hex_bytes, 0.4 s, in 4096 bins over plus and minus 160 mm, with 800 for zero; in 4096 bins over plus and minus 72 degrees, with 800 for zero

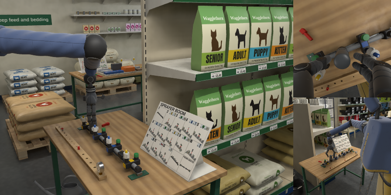R -355 611 1640, 0 100 0, 10 0 -100, 64, tips 0 -44 176, 15 42 178, -15 42 178. Base. Camera 1584, 0 28 96, 100 1 0

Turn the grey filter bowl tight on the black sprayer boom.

7ED8007FE7F97FC37393F800800800800800800800800800800800800
